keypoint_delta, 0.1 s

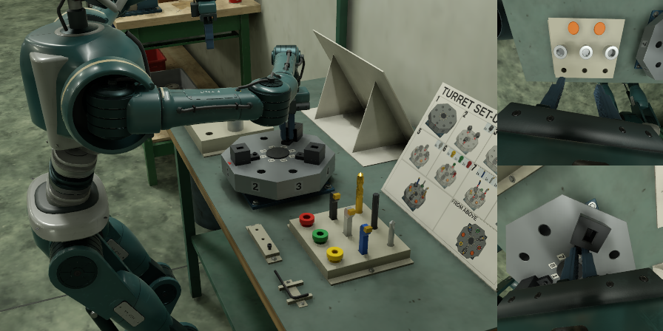R 72 691 1450, 0 100 0, 99 0 14, 8. L -134 516 1723, 0 100 0, 12 0 -99, 54. Base. Camera 798, -2 47 88, 100 4 0

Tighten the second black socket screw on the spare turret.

R500500498509500512491500490 L500500500 B500500500
